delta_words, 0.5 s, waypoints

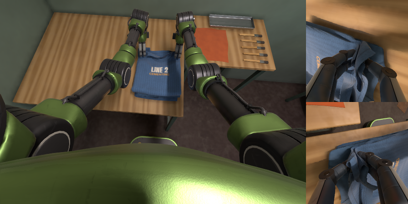R 157 738 593, -4 92 -38, -13 -38 -91, 1, tips 0 -9 145, 12 9 148, -12 10 148. L -66 738 606, 0 92 -38, -3 38 92, 4, tips 0 11 145, 12 -10 148, -12 -9 148. Base. Camera 817, 0 94 35, 100 0 0

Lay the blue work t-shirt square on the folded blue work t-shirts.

R right 1 down 2 away 3 tipaway 1 close 1t500525486i500479489m500478489 L down 1 away 2 tipaway 0 close 4t500475487i500522489m500521489 B500500500
